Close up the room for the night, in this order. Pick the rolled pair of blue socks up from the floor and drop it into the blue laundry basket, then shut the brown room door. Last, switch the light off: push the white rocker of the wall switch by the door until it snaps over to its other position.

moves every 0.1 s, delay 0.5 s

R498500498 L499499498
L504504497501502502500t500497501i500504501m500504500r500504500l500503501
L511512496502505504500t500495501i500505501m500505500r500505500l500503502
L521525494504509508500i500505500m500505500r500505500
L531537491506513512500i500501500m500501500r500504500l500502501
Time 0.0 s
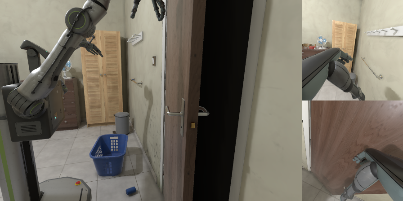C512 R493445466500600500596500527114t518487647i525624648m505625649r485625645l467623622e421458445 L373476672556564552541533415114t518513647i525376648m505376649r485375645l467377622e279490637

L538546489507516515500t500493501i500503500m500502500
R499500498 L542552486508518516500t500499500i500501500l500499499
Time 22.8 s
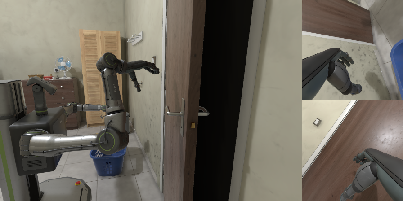C512 R491529473552574543557433547114t518487647i525624648m505625649r485625645l467623622e459583402 L418656677554575537436508577076t517491648i525397649m505398649r485397645l468395630e293611662

R493566481500502496500 L526437484496502489500
R494566480500503497500 L525438484496502489500
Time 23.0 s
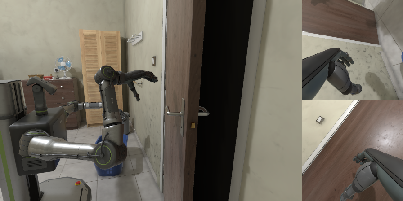C512 R490541471555572542555431546114t518487647i525624648m505625649r485625645l467623622e457593394 L424646674558574535438513577076t517491648i525397649m505398649r485397645l468395630e296608663

R497564477501505497500 L524438484496503489500
R501562472502506497500 L523437485496503488500
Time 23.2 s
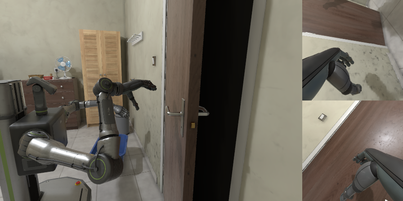C512 R489552469558570542553429546114t518487647i525624648m505625649r485625645l467623622e453602385 L429635672563571532439518577076t517491648i525397649m505398649r485397645l468395630e299607664

R508558467502509497500 L522436485496503488500
R515553462503511497500 L521436484495503488500
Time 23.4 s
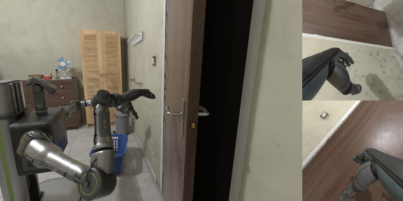C512 R488564466560568542552427545114t518487647i525624648m505625649r485625645l467623622e447611376 L434624669567568530441524578076t517491648i525397649m505398649r485397645l468395630e303606664

R522547458504513497500 L520437484495503488500
R527542455505515497500 L520437484495503487500
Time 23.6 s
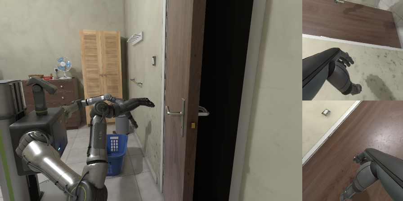C512 R487575462563567540552426543114t518487647i525624648m505625649r485625645l467623622e440618367 L439614666571564527444529578076t517491648i525397649m505398649r485397645l468395630e307606665

R528536455505515497500 L519439484495503488500
R527531457505515497500 L517442485496502488500
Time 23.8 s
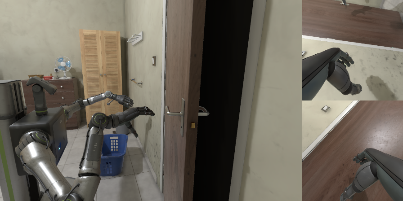C512 R488585457566565538552424539114t518487647i525624648m505625649r485625645l467623622e431625359 L443603664576560524448535578076t517491648i525397649m505398649r485397645l468395630e312606665

R523525464504513498500 L514451488496502490500
R517518471503510498500 L510462491497501492500
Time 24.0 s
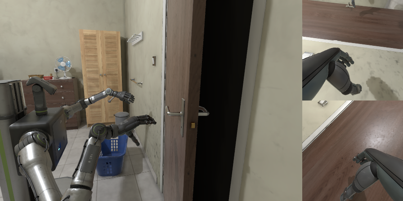C512 R492594450570563535553422534114t518487647i525624648m505625649r485625645l467623622e423630353 L447591661581555521452541578076t517491648i525397649m505398649r485397645l468395630e318606666

R511511482501507498500 L506476494498501495500
R505505490
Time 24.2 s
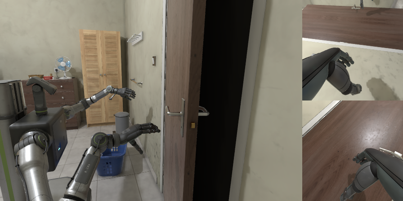C512 R498601442574561530555420526114t518487647i525624648m505625649r485625645l467623622e417634350 L451581658585550518456546577076t517491648i525397649m505398649r485397645l468395630e324606665

L500495498
hold
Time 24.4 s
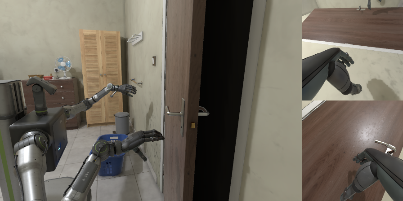C512 R502605435577559526555419519114t518487647i525624648m505625649r485625645l467623622e413637348 L454571656588545516460550577076t517491648i525397649m505398649r485397645l468395630e329606665

hold
hold
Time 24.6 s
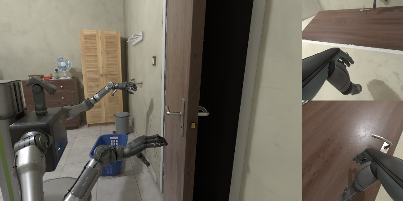C512 R505608431578558523555418516114t518487647i525624648m505625649r485625645l467623622e411639348 L455566655589543514462553576076t517491648i525397649m505398649r485397645l468395630e333605665

hold
hold
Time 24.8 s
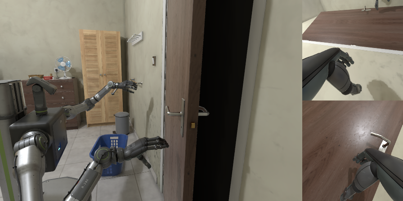C512 R506608430579557522555418515114t518487647i525624648m505625649r485625645l467623622e411640348 L455565654590542514463553576076t517491648i525397649m505398649r485397645l468395630e333605665

R498498500
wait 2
R499499499
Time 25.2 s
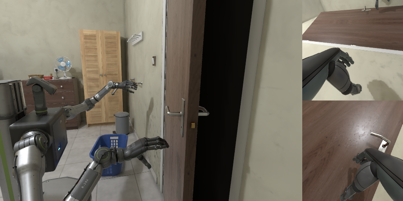C512 R506608430579557522555418515114t518487647i525624648m505625649r485625645l467623622e411640348 L455565654590542514463553576076t517491648i525397649m505398649r485397645l468395630e333605665

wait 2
R509499499 L501490497499500498500
R520499499 L504479494498501495500
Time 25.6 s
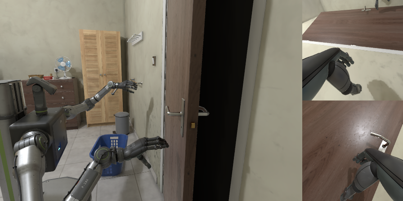C512 R505608430579557522555418515114t518487647i525624648m505625649r485625645l467623622e411640348 L455565654590542514463553576076t517491648i525397649m505398649r485397645l468395630e333605665

R529499500 L509464490497502493500
R532499500 L512453488497502491500
R533499500 L514444485496502489500
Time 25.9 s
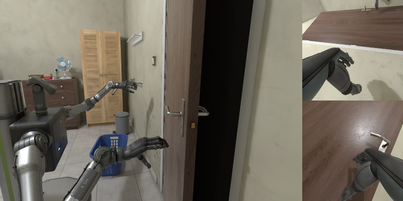C512 R505608430579557522555418515114t518487647i525624648m505625649r485625645l467623622e411640348 L455565654590542514463553576076t517491648i525397649m505398649r485397645l468395630e333605665

R535499500 L514440484495503488500
R538501500 L515438483495503488500
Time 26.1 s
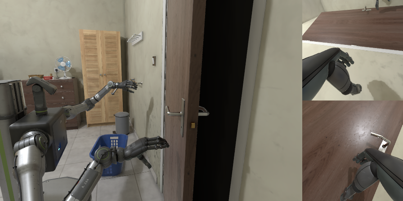C512 R508608430579557522555418515114t518487647i525624648m505625649r485625645l467623622e412641350 L456562654591540514465555576076t517491648i525397649m505398649r485397645l468395630e335605665

R542501501501500501500r499504499 L516438483495503488500
R543500502 L516437482495502488500
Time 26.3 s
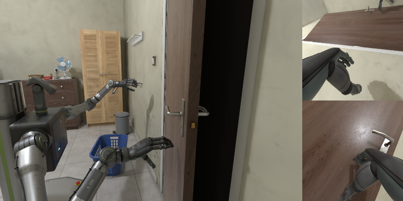C512 R514608430579558522555418516114t518487647i525624648m505625649r485625645l467623622e416644354 L458555652593536512468558575076t517491648i525397649m505398649r485397645l468395630e340605664

R542498502 L514437482494502488500
R540498500 L514437482494502488500
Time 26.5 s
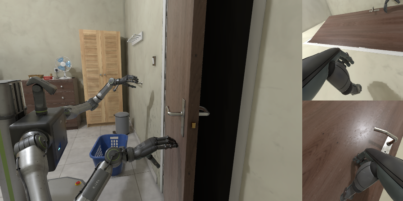C512 R521608431579557522555418515114t518487647i525624648m505624649r486623645l467623622e419646357 L462542648596528508475563574076t517491648i525397649m505398649r485397645l468395630e347603662

R537498494r500499500 L514438482494501489500
R529497482 L513442482495501489500
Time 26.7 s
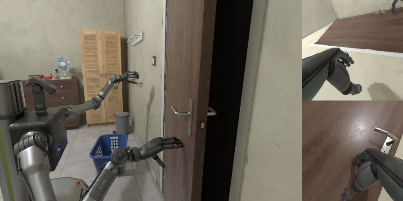C512 R527608431579557522555418515114t518487647i525624648m505625649r486625645l467623622e423648362 L464534646597524506479565573076t517491648i525397649m505398649r485397645l468395630e355600660

R523496471 L511447483495501490500
R524496476 L508458486496501492500
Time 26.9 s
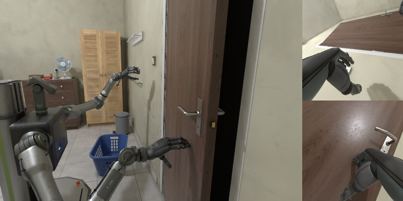C512 R534608432579558522556418515114t518487647i525624648m505624649r485626644l467623622e427649368 L467523643598517504485569571076t517491648i525397649m505398649r485397645l468395630e363597657

R530497490 L506468490497500494500
R533498503 L504482495
